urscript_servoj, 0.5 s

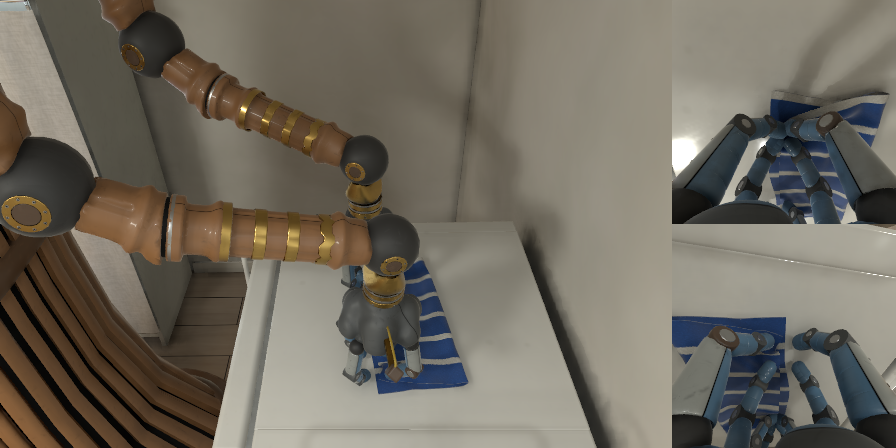R joints -6 14 -4 61 7 -78 -135, 597 -134 22, -6 10 -99, -79 60 11, 41, tips 0 -32 178, 29 0 179, 0 29 179, -29 0 179. L joints -11 14 -12 61 3 -74 -106, 587 59 14, 1 0 -100, 62 79 1, 3, tips 0 12 174, 8 1 171, 0 -10 173, -12 -3 174. Torso joints 745. Camera 583 -698 768, -5 78 -62, 100 3 -5
servoj([-0.1012, 0.2458, -0.0685, 1.0695, 0.1227, -1.3586, -2.3492]) # right
rq_move(201) # right
set_thumb([0.000, -0.032, 0.178]) # right
set_index([0.029, 0.000, 0.179]) # right
set_middle([0.000, 0.029, 0.179]) # right
set_ring([-0.029, 0.000, 0.179]) # right
servoj([-0.1928, 0.2438, -0.2159, 1.0609, 0.0497, -1.2869, -1.8445]) # left
rq_move(252) # left
set_thumb([0.000, 0.012, 0.174]) # left
set_index([0.008, 0.001, 0.171]) # left
set_middle([0.000, -0.010, 0.173]) # left
set_ring([-0.012, -0.003, 0.174]) # left
set_torso([0.745])

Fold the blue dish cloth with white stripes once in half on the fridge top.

servoj([-0.0962, 0.2475, -0.0809, 1.0583, 0.0595, -1.3530, -2.3272]) # right
rq_move(179) # right
set_thumb([0.000, -0.044, 0.179]) # right
set_index([0.034, 0.000, 0.179]) # right
set_middle([0.000, 0.034, 0.179]) # right
set_ring([-0.035, 0.000, 0.179]) # right
servoj([-0.1753, 0.2388, -0.1992, 1.0746, 0.1117, -1.3059, -1.8938]) # left
rq_move(255) # left
set_thumb([0.000, 0.014, 0.175]) # left
set_index([0.012, 0.000, 0.174]) # left
set_middle([0.000, -0.012, 0.174]) # left
set_ring([-0.012, 0.000, 0.174]) # left
